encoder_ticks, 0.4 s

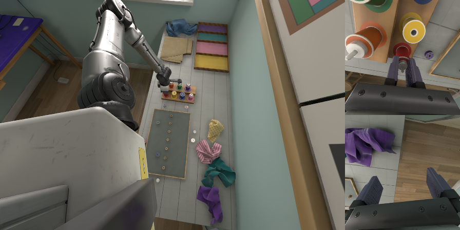R joints 15 69 -52 131 -129 79 -123, 293 -321 148, 0 0 -100, 0 -100 0, 94. L joints 30 91 -89 110 61 -36 20, 216 531 82, 0 0 -100, -26 -97 0, 18. Torso joints 553. Head 79 69. Camera 171 55 816, 7 36 -93, 98 -20 0
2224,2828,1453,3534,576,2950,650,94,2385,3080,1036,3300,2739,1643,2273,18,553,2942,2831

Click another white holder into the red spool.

2225,2828,1453,3535,577,2951,651,94,2387,3094,1042,3314,2746,1635,2267,11,552,2942,2831
